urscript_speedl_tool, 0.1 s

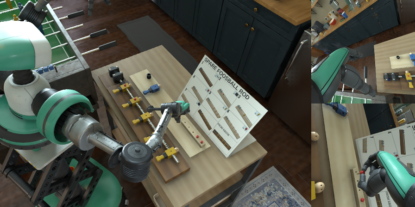R 119 1019 762, 26 96 -5, 24 -1 97, 1, tips 17 35 106, 19 57 108, 6 44 63, -10 42 57, -22 41 52. L -254 620 1083, 0 100 0, -60 0 -80, 96, tips 15 12 123, 21 -106 124, 4 -106 125, -13 -107 122, -28 -104 102. Base. Camera 1890, 0 77 64, 100 0 0

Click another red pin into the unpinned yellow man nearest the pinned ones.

speedl(in_tool([0.283, 0.014, -0.081, -0.07, -0.01, -0.09]), a=5) # right
rq_move(255) # right
set_thumb([0.000, 0.000, 0.000]) # right
set_index([0.000, 0.000, 0.000]) # right
set_middle([0.000, 0.000, 0.000]) # right
set_ring([0.000, 0.000, 0.000]) # right
set_little([0.000, 0.000, 0.000]) # right
speedl(in_tool([0.000, 0.000, 0.000, 0.00, 0.00, 0.00]), a=5) # left
rq_move(0) # left
set_thumb([0.000, 0.000, 0.000]) # left
set_index([0.000, 0.000, 0.000]) # left
set_middle([0.000, 0.000, 0.000]) # left
set_ring([0.000, 0.000, 0.000]) # left
set_little([0.000, 0.000, 0.000]) # left
set_base([0.000, 0.000, 0.00])
